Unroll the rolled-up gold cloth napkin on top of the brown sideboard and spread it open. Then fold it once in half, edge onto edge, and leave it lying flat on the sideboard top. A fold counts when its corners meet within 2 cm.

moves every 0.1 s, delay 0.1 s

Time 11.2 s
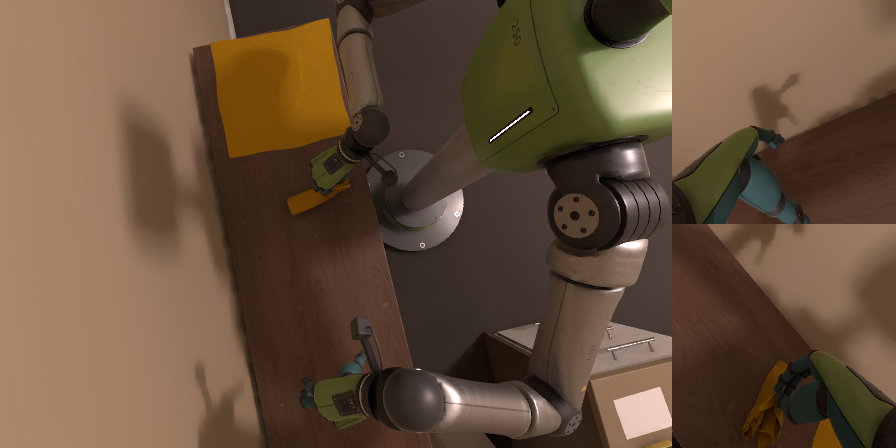C585 R496697293500600500415500447000t516544622i523556624m506554623r490543556l478542551e510669390 L496654197499600500590500544096t515512623i523394624m506394625r490460566l479461560e589647183

hold
hold
hold
hold
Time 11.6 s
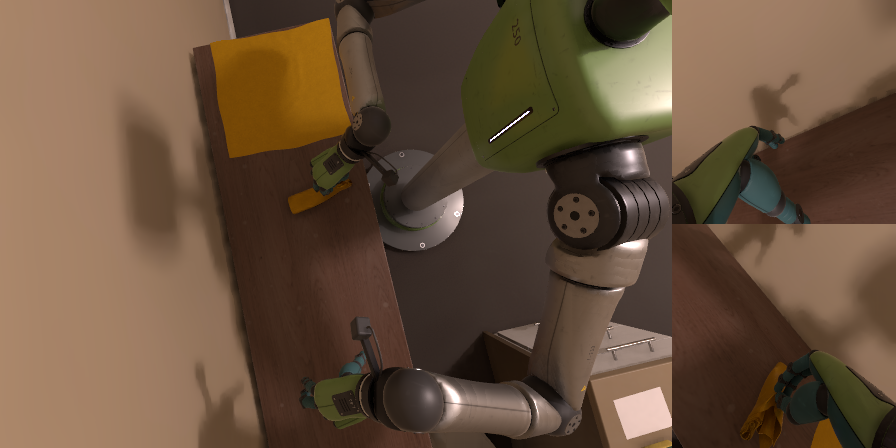C585 R496697293500600500415500447000t516544622i523556624m506554623r490543556l478542551e510669390 L496654197499600500590500544096t515512623i523394624m506394625r490460566l479461560e589647183

hold
hold
R499489499 L500500503499502500500t500499500i501501500m500501500
R499477497 L499501507497505501500t500497501i500502501m500503500
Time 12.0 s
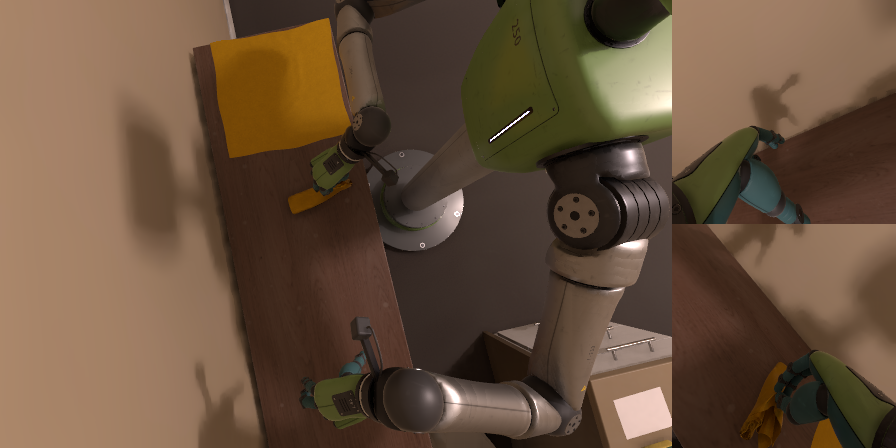C585 R496695293500600500415500447000t516544622i523556624m506554623r490543556l478542551e510669390 L496654197499600500590501543096t515512623i523395624m506394625r490460566l479461560e589647183

R500466496 L498502510496508502500t500496501i500504501m500502500l500500499
R500460496 L498502511495509502500t500490503i500508502m500506501r500500497l500500498
R500455496e484481482 L498502513495509502500t500498500i500502500m501500500r499500500l500500499
R500454496e483479481 L498502513495509502500t500495501i500501500m500503500r499500500
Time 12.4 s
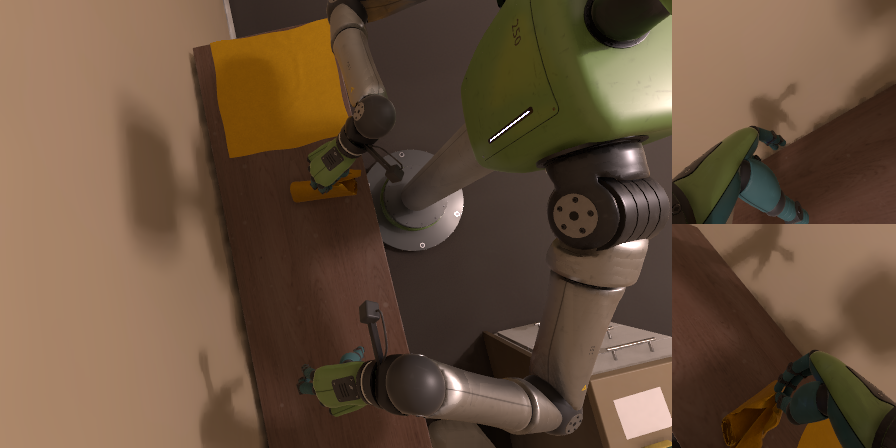C585 R496678291500600500415500447000t516544622i523556624m506554623r490543556l478542551e504663383 L495655202496600493595506531090t515505625i524401626m506399626r490460565l479461559e590648183

R500456495e484477481 L498502513494510502500t500501499m500501499r500500501l500500501
R500455495e478464485 L498502513494510502500t500497501i500502501m500502500
R500455496e474448491 L498502513495510502500t500487501i500507501m500506500r500499498l500500499
R499455496e475440496 L498502513495510501500t500497499i500504499m500505500r500500501l501500500
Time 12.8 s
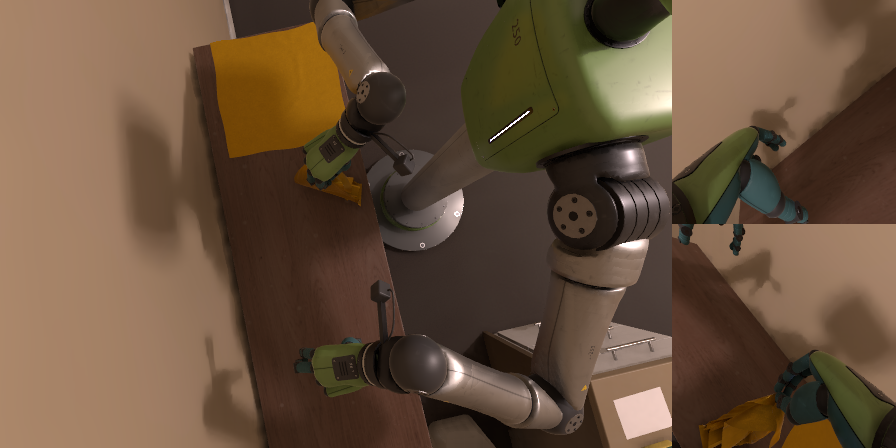C585 R496658289500600500415500447000t516544622i523556624m506553623r490543556l478542551e495647377 L494656208491599485598511515084t515501626i523403626m506401625r490460565l478461559e591648183

R498455496e479437498 L498501513495510502500i500501499m500504500r500500501
R496457496500501500500e485438500 L498501515495510502500t500503499i500501499m500504500
R493463496500506500500e491443500 L498501523493511502500t500496500i500502500m500504500r500500499
R490471497499511499500e496451498 L496501532492513503500t500488501i500506501m500507500r500500497l500500498
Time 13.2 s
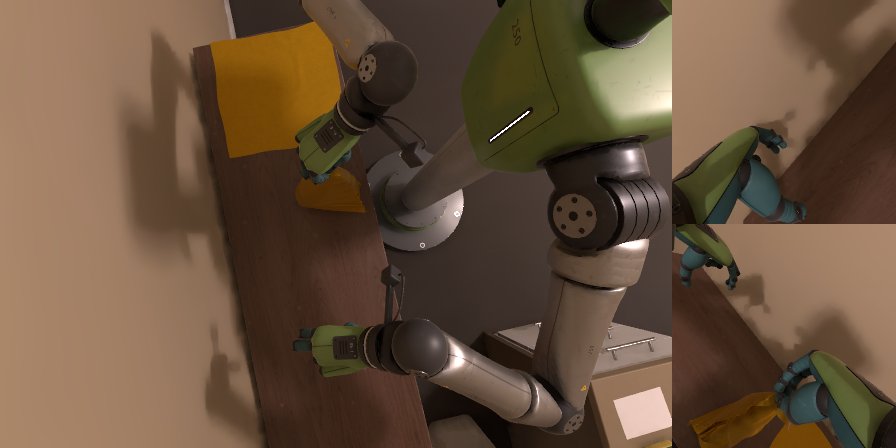C585 R493638288499600500412500453000t516544622i523556624m506553623r490543556l478542551e488620376 L493656217484596477599515495075t515497625i523407625m506408625r490460566l479461559e590648183

R488476498499514499500e499458497 L496500539492515503500t500498500i500503500m500502500r500500501l500500501
R487479499500515500500e501463494 L497499543492516503500t500495500i500504500m500504500r500499500l500500499
R486480498500516500500e502466493 L497499544492516503500t500502499i500499499m500501500r500500502l500500501
R484481498500516500500e504467493 L496500544492516503500t500499500i500504500m500504500
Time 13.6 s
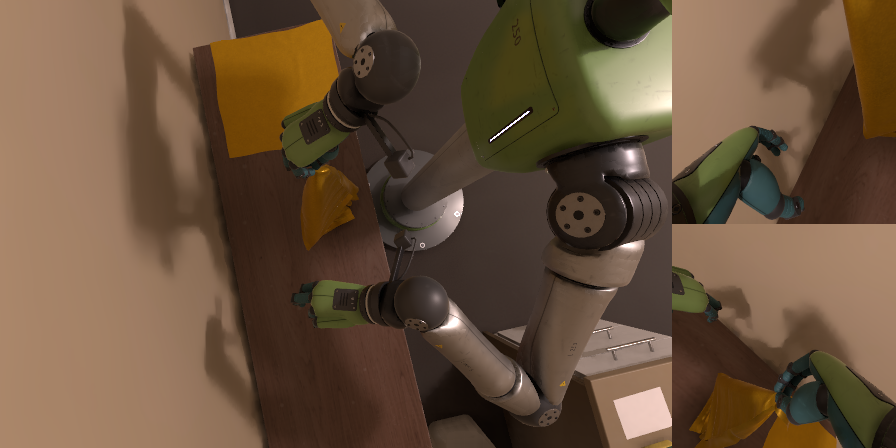C585 R488630287500600500404500472000t516544622i523556624m506553623r490543556l478542551e488603374 L491656233475592470595517473066t515492625i523411625m506412625r490460565l479461559e580652186

R484481499500516500500e505468493 L496499543491516503500t500496500i500503500m500503500r500501500
R484481499499517500500m499496499e506469492 L497499544491516503500t500498500i500502500m500502500
R484481498499517500500e508469491 L497499545491516503500i500501500m500501500
R483483498500516500500e509471490 L497500543492515503500t500492499i500505500m500505499r500499499l500500499
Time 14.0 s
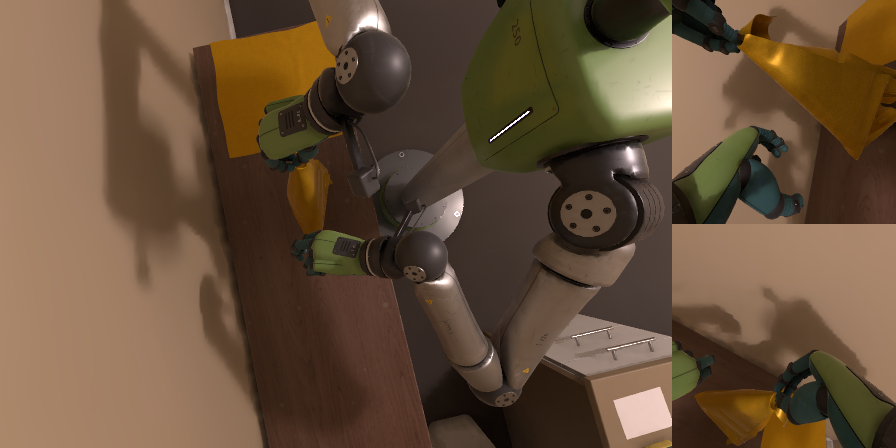C585 R481622286500600500400500497000t515545622i523556624m506553623r490543556l478542551e490589371 L490655253462586465584516448062t515491625i523413625m506414625r490460566l479461559e567658193

R482485498500516501500e509473489 L496501541492515503500t500499500i500502500m500502500r500499500l500500501
R482487498500517501500i499494498e510474488 L496502537492516503500t500497500i500505500m500504500
R485491499500517500500t501509497e512474487 L497503525493514502500t500496500i500502500l501500500
R489494498500518500500e514473486 L498504515494512502500t500489499i500505500m500505499r500500498l501500497
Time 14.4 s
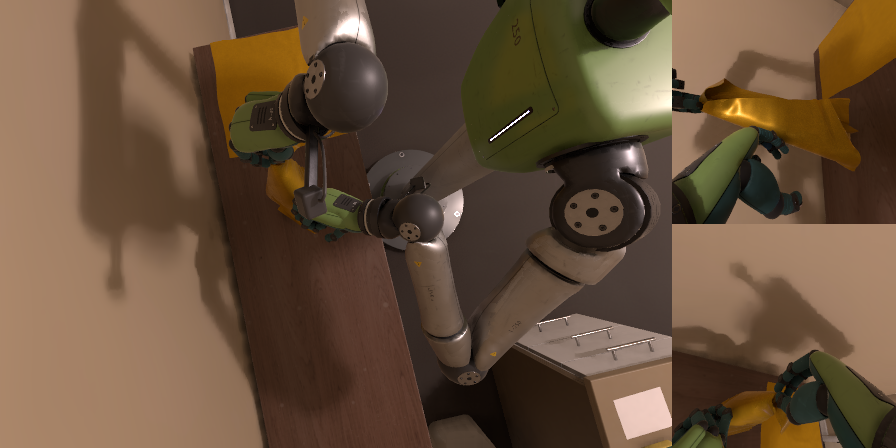C585 R473617286500600500403500522000t515545622i523556624m505552624r490543556l478542551e495578366 L488655268451580465570512429053t515486624i523418625m506418625r490459566l479461560e557661199

R490496498500519500500m500496498e515474484 L498503509495511502500t500499500m500503500r500500501l501500500
R489496499500519500500e516476483 L498503508494510502500t500496500i500504500m500504500r499500500l500500499
R488497499500518500500t501509496e514482482 L498503508494510502500t500504501m500501501r500500502l500500501
R488497499500518500500i499494498e509493482 L498504508495511502500t500501500i500502500m500502500
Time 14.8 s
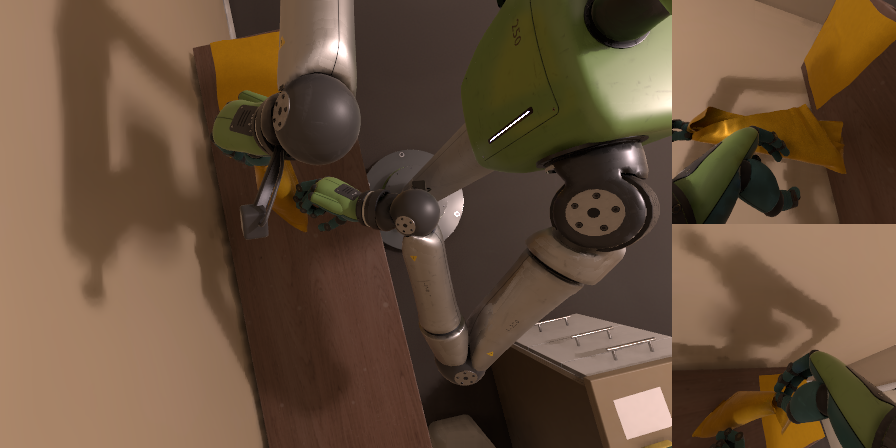C585 R468615285500600500415500552000t516546622i523554623m505553624r490543556l478542551e501568358 L487657272442574467555507417045t515482625i523422625m506422625r490460566l479461559e556660199

R488498499500518500500e505501481 L498504507495511502500l500500501
R488499499500518500500 L498504507494510502500t500498500i500503500m500503500
R488500499500518501500 L498504508494510502500t500496500i500502500m500501500r500500499
R489500499500519501500 L498504508494511502500t500498500i500502500m500501500
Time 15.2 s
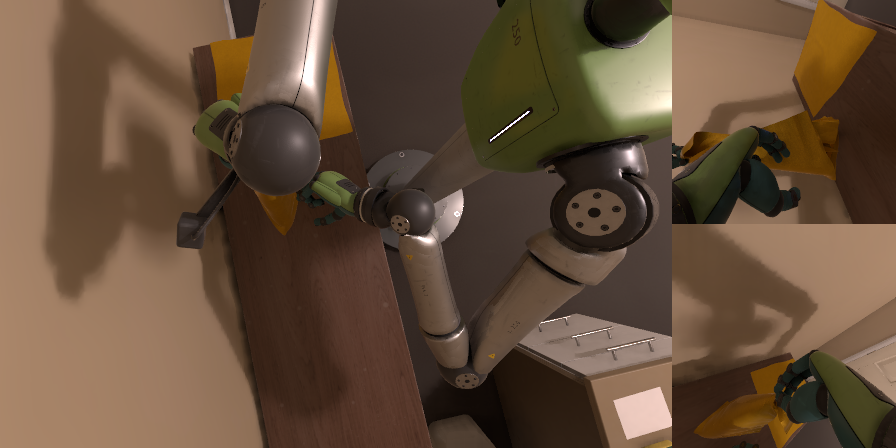C585 R463614285500600500430500571000t516546622i523554624m505552624r490543556l478542551e503569350 L486658275435570469544501410041t515481624i523425626m506425625r490460566l479461560e557659198

R488500498500519500500 L498504507495511502500t500497500i500502500m500502500
R487499499500519500500e508504476 L498504507495510502500t500491498i500505499m500505499r500500498l500500498
R488500499500519500500e514499473 L498505507494511502500t499500500i500501500m501500500r500500501l501500500
R489499499500518500500e516498471 L498504507494511502500t500495500i500503500m500502500r499500500l500500499
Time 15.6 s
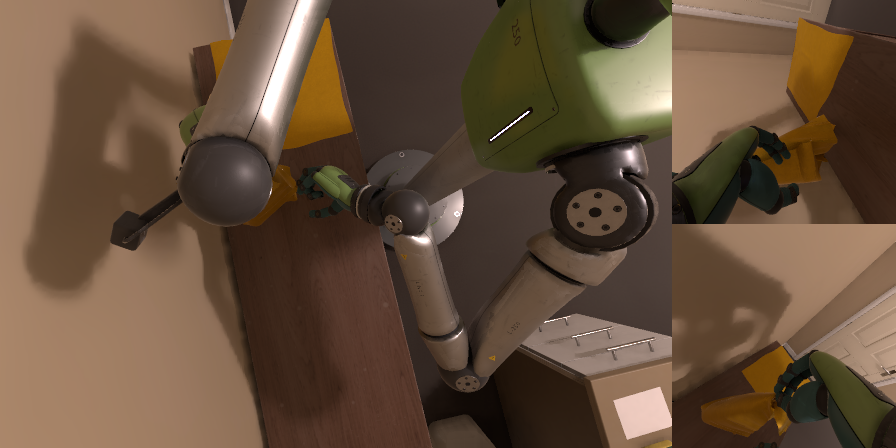C585 R457614284500600500457500590000t516546622i523554624m505552624r490543556l478542551e506571339 L485660279427564476526493404034t515476624i523428625m506427625r490460565l479461559e557657197

R491498498500514501500e514501475 L498503505496508501500t500503501i500500501r500500501l500500501
R494498499500508501500e509502484 L498502504497505501500t500498500i500501500
Re504500493 L499501502498503500500t500502500
hold
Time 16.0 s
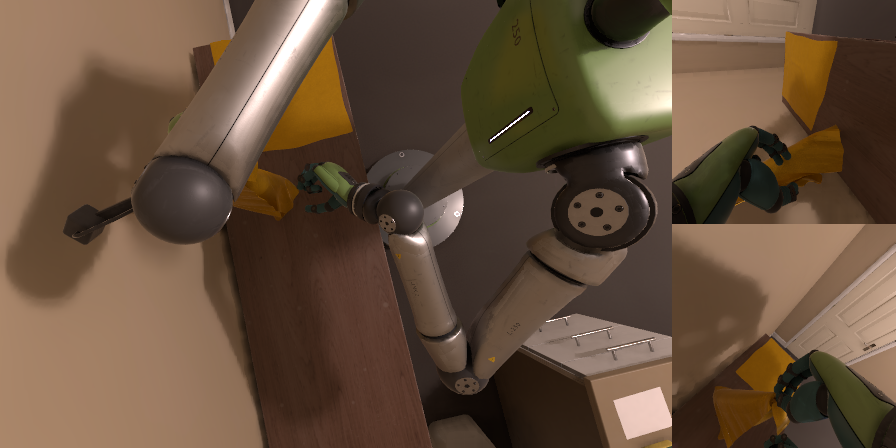C585 R455614284499600500466499594000t516546622i523554624m505552624r490543556l478542551e510572331 L484661281425563478520489403032t515476624i523429625m506429625r490460566l478461559e556656196

R500500500500500500500 Lt500502500
hold
hold
hold
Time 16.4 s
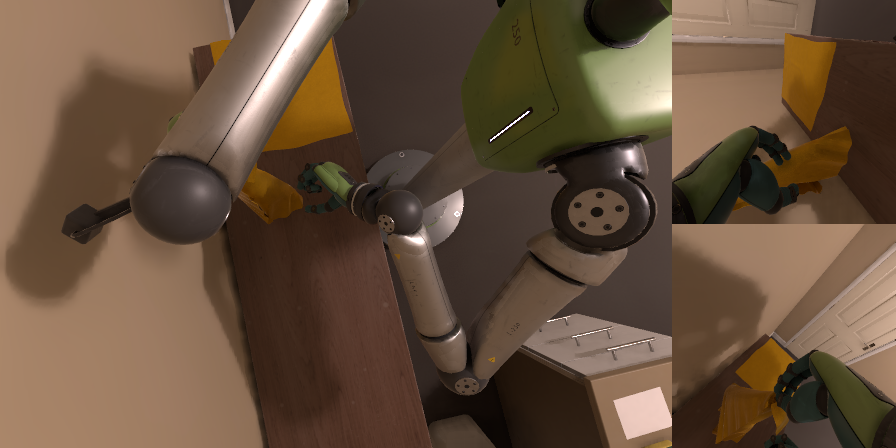C585 R455614284499600500466499594000t516546622i523554624m505552624r490543556l478542551e510572331 L484661281425563478520489403034t515478624i523429625m506429625r490460566l478461559e556656196

hold
hold
hold
hold
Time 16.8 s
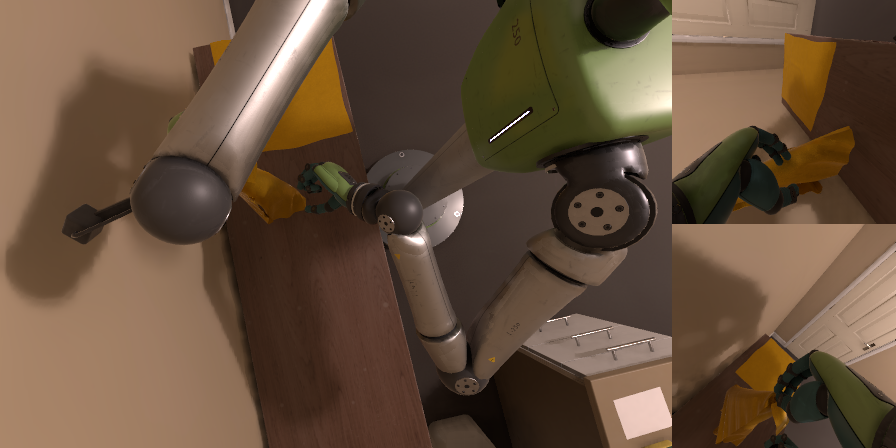C585 R455614284499600500466499594000t516546622i523554624m505552624r490543556l478542551e510572331 L484661281425563478520489403034t515478624i523429625m506429625r490460566l478461559e556656196

hold
hold
hold
hold
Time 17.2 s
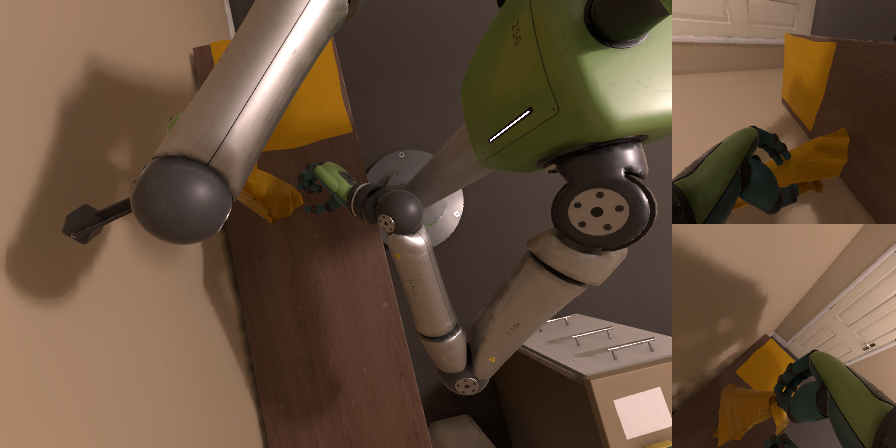C585 R455614284499600500466500594000t516546622i523554624m505552624r490543556l478542551e510572331 L484661281425563478520489403034t515478624i523429625m506429625r490460566l478461559e556656196

hold
hold
hold
hold
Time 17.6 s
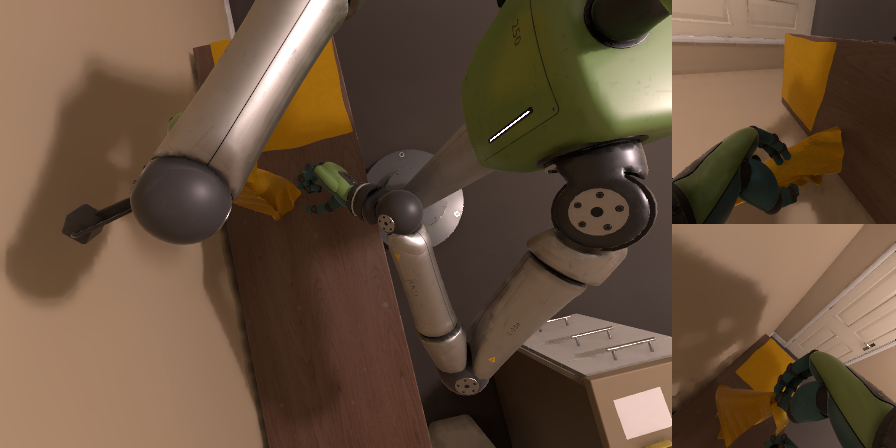C585 R455614284499600500466500594000t516546622i523554624m505552624r490543556l478542551e510572331 L484661281425563478520489403034t515478624i523429625m506429625r490460566l478461559e556656196

hold
hold
hold
hold
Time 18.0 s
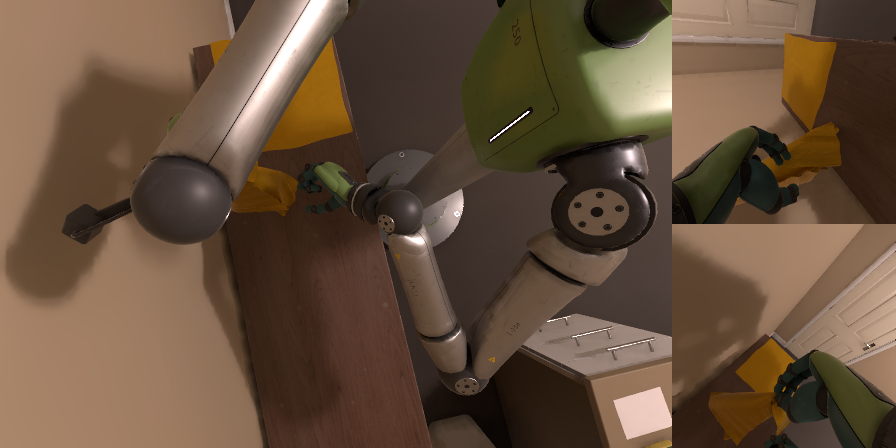C585 R455614284499600500466500594000t516546622i523554624m505552624r490543556l478542551e510572331 L484661281425563478520489403034t515478624i523429625m506429625r490460566l478461559e556656196

hold
hold
hold
hold
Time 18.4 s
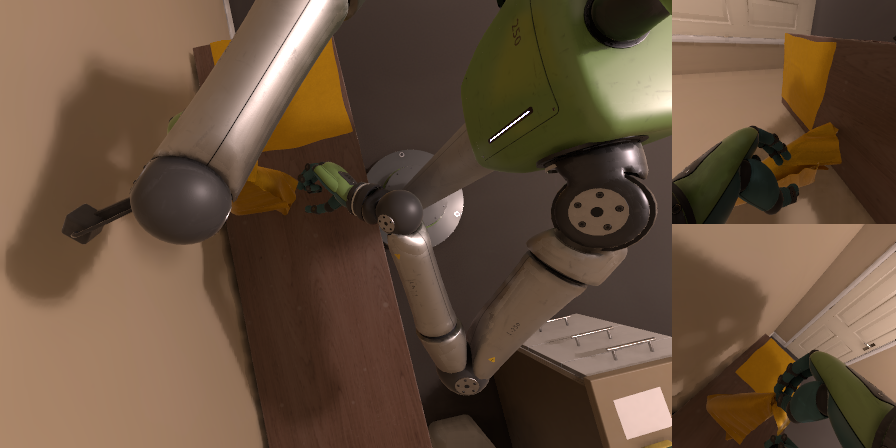C585 R455614284499600500466500594000t516546622i523554624m505552624r490543556l478542551e510572331 L484661281425563478520489403034t515478624i523429625m506429625r490460566l478461559e556656196

hold
hold
hold
hold
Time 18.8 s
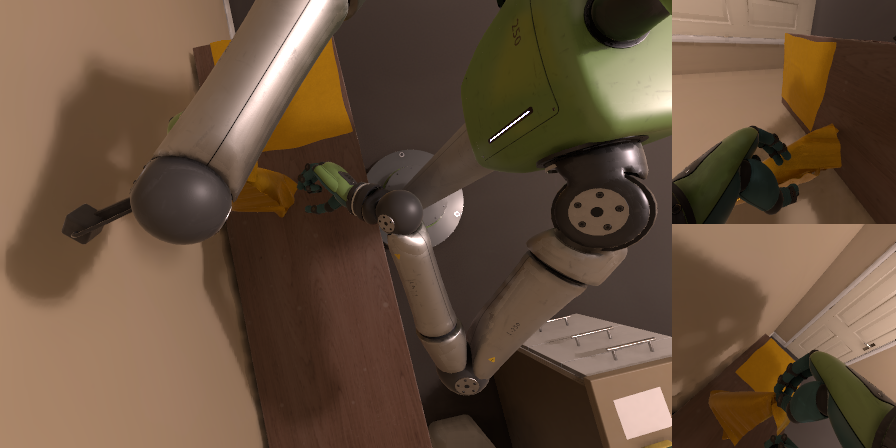C585 R455614284499600500466500594000t516546622i523554624m505552624r490543556l478542551e510572331 L484661281425563478520489403034t515478624i523429625m506429625r490460566l478461559e556656196

hold
hold
hold
hold
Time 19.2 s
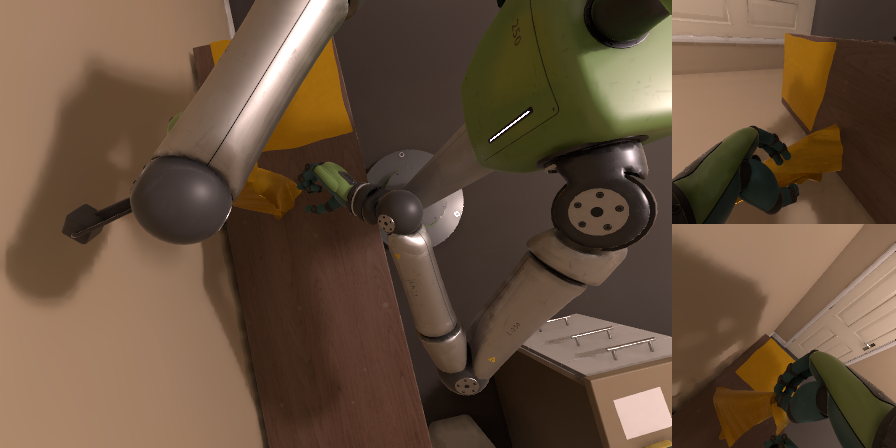C585 R455614284499600500466500594000t516546622i523554624m505552624r490543556l478542551e510572331 L484661281425563478520489403034t515478624i523429625m506429625r490460566l478461559e556656196

hold
hold
hold
hold
